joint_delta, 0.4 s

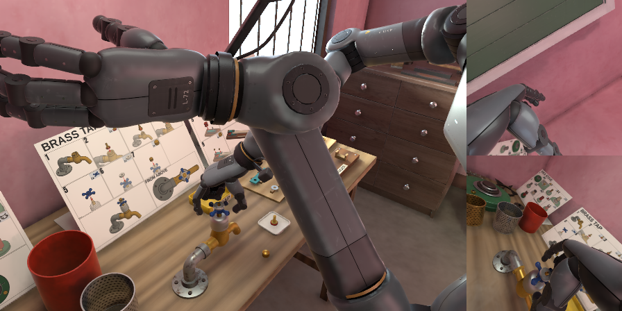R joints 51 53 -80 113 21 -64 85, 549 -81 156, 0 1 -100, 100 7 0, 41, tips 17 9 116, 28 90 124, 6 43 75, -13 40 67. L joints 26 13 -8 123 -33 -60 128, 621 245 624, 93 -33 17, -33 -94 -2, 96, tips 17 13 122, 29 -106 123, 6 -107 125, -18 -107 121. Torso joints 783. Base. Camera 408 544 721, 14 -82 -55, -98 -17 0

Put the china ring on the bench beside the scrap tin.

R499499500497499502500489t500508491i500491487m500500499r500500500 B500500500
